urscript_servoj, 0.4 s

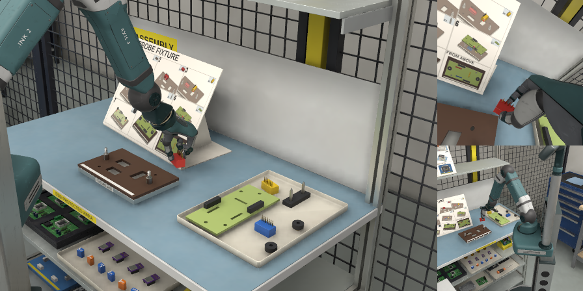R joints 45 36 120 -13 24, 453 -353 941, 20 15 -97, 44 -90 -5, 8, tips 15 31 124, 15 64 125, 7 44 64. Torso joints 718. Base. Camera -906 -447 1608, 91 -1 -42, 0 -100 1
servoj([0.7834, 0.6300, 2.0938, -0.2196, 0.4244])
rq_move(233)
set_thumb([0.015, 0.031, 0.124])
set_index([0.015, 0.064, 0.125])
set_middle([0.007, 0.044, 0.064])
set_torso([0.718])
set_base([0.000, 0.000, 0.0000])

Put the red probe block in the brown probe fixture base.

servoj([0.5796, 0.6078, 2.1411, -0.2404, 0.4316])
rq_move(255)
set_thumb([0.016, 0.046, 0.120])
set_index([0.017, 0.049, 0.121])
set_middle([0.007, 0.045, 0.063])
set_base([0.000, 0.000, -0.0001])
